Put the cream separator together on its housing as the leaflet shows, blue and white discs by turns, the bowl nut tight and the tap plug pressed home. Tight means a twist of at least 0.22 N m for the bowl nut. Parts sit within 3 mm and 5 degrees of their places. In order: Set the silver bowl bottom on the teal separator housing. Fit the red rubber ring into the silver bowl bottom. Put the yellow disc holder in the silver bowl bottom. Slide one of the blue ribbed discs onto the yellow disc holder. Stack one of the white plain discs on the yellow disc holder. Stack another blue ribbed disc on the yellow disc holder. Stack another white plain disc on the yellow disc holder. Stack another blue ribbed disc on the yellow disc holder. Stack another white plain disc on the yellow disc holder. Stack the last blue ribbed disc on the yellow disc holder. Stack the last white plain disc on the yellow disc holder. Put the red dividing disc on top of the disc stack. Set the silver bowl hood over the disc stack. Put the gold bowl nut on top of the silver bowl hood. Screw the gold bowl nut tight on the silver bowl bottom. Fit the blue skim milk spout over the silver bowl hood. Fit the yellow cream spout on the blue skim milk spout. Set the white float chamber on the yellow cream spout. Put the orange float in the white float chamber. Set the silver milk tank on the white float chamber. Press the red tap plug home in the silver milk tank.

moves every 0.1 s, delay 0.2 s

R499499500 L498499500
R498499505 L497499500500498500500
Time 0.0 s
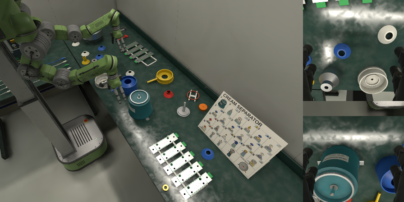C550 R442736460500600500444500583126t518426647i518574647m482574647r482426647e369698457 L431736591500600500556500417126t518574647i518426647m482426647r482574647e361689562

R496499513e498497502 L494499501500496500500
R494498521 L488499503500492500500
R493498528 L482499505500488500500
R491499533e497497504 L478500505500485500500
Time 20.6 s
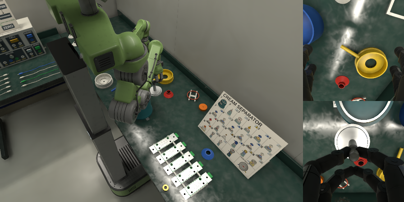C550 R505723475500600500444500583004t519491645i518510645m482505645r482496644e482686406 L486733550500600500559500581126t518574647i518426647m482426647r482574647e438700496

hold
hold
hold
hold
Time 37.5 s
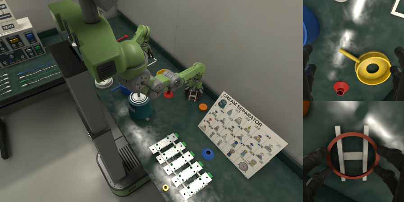C550 R576781497500600501405500530073t519454647i518543646m482541646r482457646e525694444 L486744550500600500559500581126t518574647i518426647m482426647r482574647e438709496

Rt500506500i500490499m500489499r500512499
Rt500507500i500488499m500488499r500513499
Rt500506500i500487499m500486499r500515499
Rt500507499i500486498m500485497r500516498
Rt500508499i500484498m500483497r500518498
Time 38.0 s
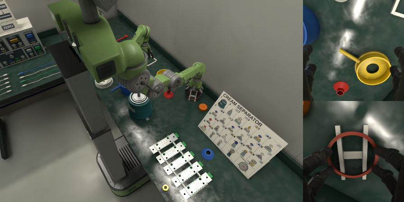C550 R576781497500600501405500530067t519458647i518541646m482540647r482457647e525694445 L486744550500600500559500581126t518574647i518426647m482426647r482574647e438709496

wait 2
R499502497
R499500497
R499498497
R499495497
R499493498
R499492499
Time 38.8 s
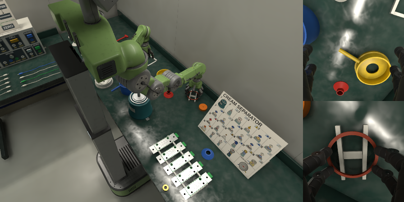C550 R576781497500600500405500530067t519458647i518541646m482540647r482457647e524694444 L486744550500600500559500581126t518574647i518426647m482426647r482574647e438709496

hold
hold
hold
R499499499
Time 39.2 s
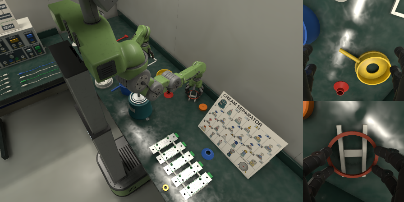C550 R576779497500600501405500530067t519458647i518541646m482540647r482457647e524694443 L486744550500600500559500581126t518574647i518426647m482426647r482574647e438709496

hold
hold
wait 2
R499494499e502492502 L499495499
R499486499e503485503 L500487499e502488501
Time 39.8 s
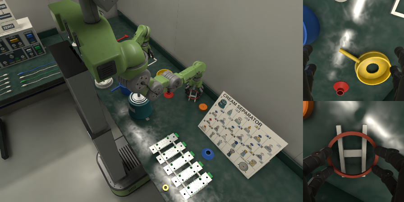C550 R576779497500600501405500530067t519458647i518541646m482540647r482457647e524694443 L486744550500600500559500581126t518574647i518426647m482426647r482574647e438709496

R500478499e502476502 L500478499e501479501
R499473498e502473501 L499473499e501474501
R499471498e501473501 L499471498e501472501
R498473498e501475501 L499473498e501474501
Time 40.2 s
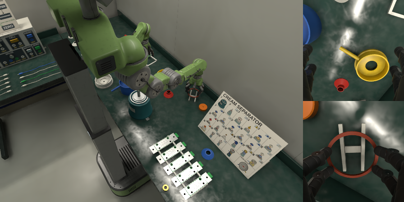C550 R576772497500600501405500530067t519458647i518541646m482540647r482457647e524689444 L486738550500600500559500581126t518574647i518426647m482426647r482574647e438705496

R499478499e502475503 L499478499e501478501
R500486499e503481503 L499486499e501486501
hold
L500498500
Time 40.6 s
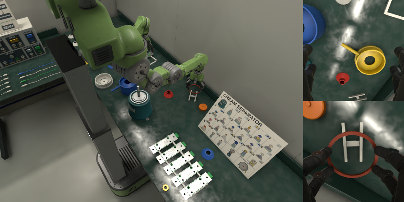C550 R576762497500600501405500530067t519458647i518541646m482540647r482457647e524679443 L486728550500600500559500581126t518574647i518426647m482426647r482574647e438694496

hold
R499498499
L499499498
R497496498
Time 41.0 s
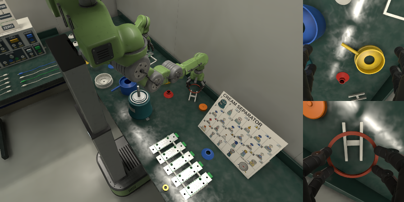C550 R576762497500600500405500530067t519458647i518541646m482540647r482457647e524677444 L486727550500600500559500581126t518574647i518426647m482426647r482574647e438692496

R493490497
R488483495
R484476493
R481472492
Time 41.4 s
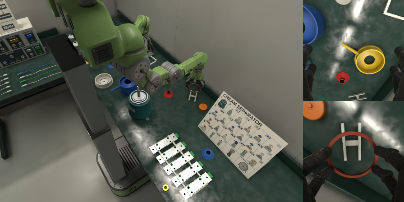C550 R575759496500600501405500530067t519458647i518541646m482540647r482457647e522678442 L486727550500600500559500581126t518574647i518426647m482426647r482574647e438692496

R479470493499500501500
R478471493
R477472493
R475475491499501501500
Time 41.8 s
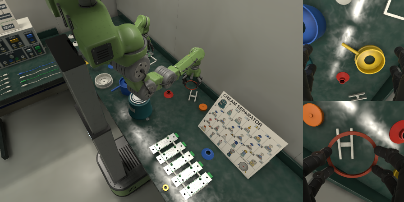C550 R567748494500600501405500530067t519458647i518541646m482540647r482457647e515680437 L486727550500600500559500581126t518574647i518426647m482426647r482574647e438692496

R472477490
R470480489499501501500
R468483489499502500500
R466485488
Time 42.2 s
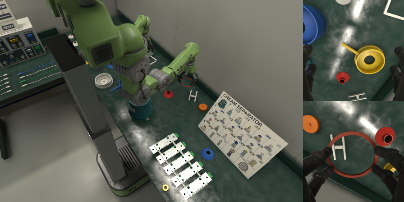C550 R557738490500600500405500532067t519458647i518541646m482540647r482457647e508680432 L486727550500600500559500581126t518574647i518426647m482426647r482574647e438692496

R465487488500502501500
R465488489
R464488490499502501500
R464488490
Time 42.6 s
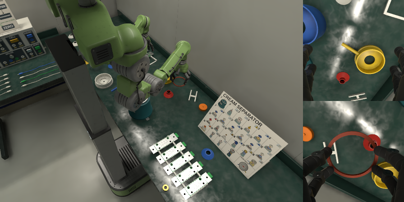C550 R543732486501600501406500534067t519458647i518541646m482540647r482457647e499681424 L486727550500600500559500581126t518574647i518426647m482426647r482574647e438692496

R464489489499502501500
R465489489
R466488490500502501500
R467487490
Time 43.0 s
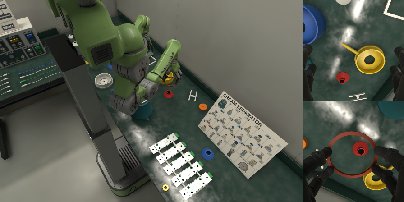C550 R529727481500600500407500537067t519458647i518541646m482540646r482457647e491681417 L486727550500600500559500581126t518574647i518426647m482426647r482574647e438692496

R466488490499502501500
R465489490499502501500
R465490490
R466492490499502500500
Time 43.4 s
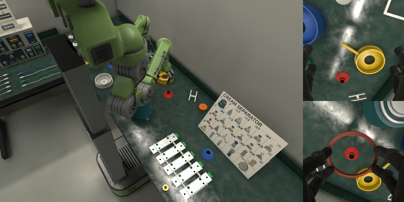C550 R515722477500600500408500539067t519458647i518541646m482540646r482457647e485680410 L486727550500600500559500581126t518574647i518426647m482426647r482574647e438692496

R469494490
R472495491500501501500
R474496491500501501500
R476497491
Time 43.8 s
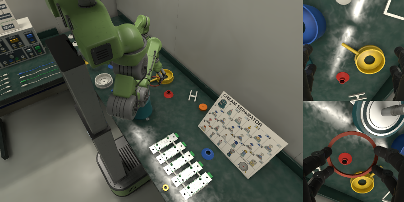C550 R502719474501600500409501541067t519458647i518541646m482540646r482457647e481679404 L486727550500600500559500581126t518574647i518426647m482426647r482574647e438692496

R476498492
R475498492500501501500
R474499492
R474499492
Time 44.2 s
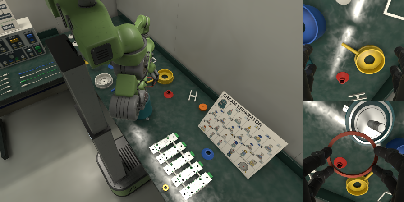C550 R492718471500600500409500542067t519458647i518541646m482540646r482457647e480679399 L486727550500600500559500581126t518574647i518426647m482426647r482574647e438692497

R475500491500501500500
R476500491
R478501492
R483501494
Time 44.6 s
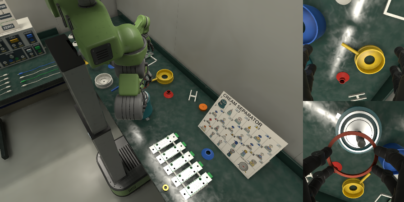C550 R481718467500600500410500543067t519458647i518541646m482540646r482457647e480680395 L486727550500600500559500581126t518574647i518426647m482426647r482574647e438692497

R491500497
hold
hold
hold
